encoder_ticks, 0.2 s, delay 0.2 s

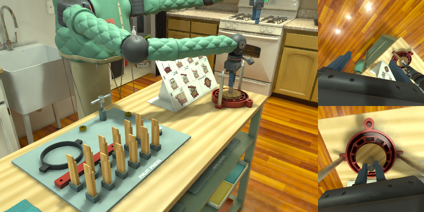R joints 81 10 -86 74 -100 89 54, 871 133 98, 0 0 -100, 17 -99 0, 21. L joints 98 61 -82 91 93 -104 61, 810 492 363, 0 0 -100, 51 -86 0, 110. Torso joints 699. Base. Camera 1396 -1097 615, -57 69 -45, 77 63 0
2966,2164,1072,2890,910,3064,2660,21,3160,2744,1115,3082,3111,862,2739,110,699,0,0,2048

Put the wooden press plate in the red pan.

2960,2164,1069,2888,905,3058,2660,0,3160,2744,1115,3082,3111,862,2739,110,699,0,0,2048
